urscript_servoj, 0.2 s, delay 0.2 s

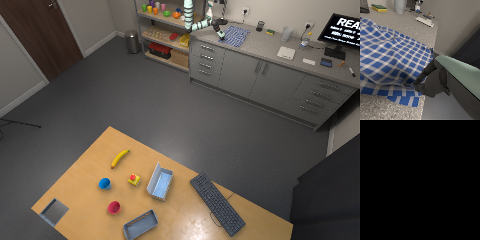R joints -38 -6 118 47 -73 -4, 369 192 95, -4 25 -97, 100 -5 -5, 0, tips 12 40 124, 21 51 126, 5 45 63, -12 43 56, -28 40 51. Torso joints 401. Base. Camera 1042 -2018 1442, -30 51 -80, 87 50 0
servoj([-0.6649, -0.1058, 2.0670, 0.8246, -1.2655, -0.0663])
rq_move(255)
set_thumb([0.012, 0.040, 0.124])
set_index([0.021, 0.051, 0.126])
set_middle([0.005, 0.045, 0.063])
set_ring([-0.012, 0.043, 0.056])
set_little([-0.028, 0.040, 0.051])
set_torso([0.401])
set_base([0.000, 0.000, 0.0000])

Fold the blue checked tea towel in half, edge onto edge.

servoj([-0.5936, -0.0974, 2.0158, 0.6066, -1.2478, 0.0940])
set_thumb([0.017, 0.054, 0.119])
set_index([0.020, 0.036, 0.119])
set_middle([0.005, 0.044, 0.063])
set_ring([-0.012, 0.042, 0.056])
set_little([-0.027, 0.040, 0.051])
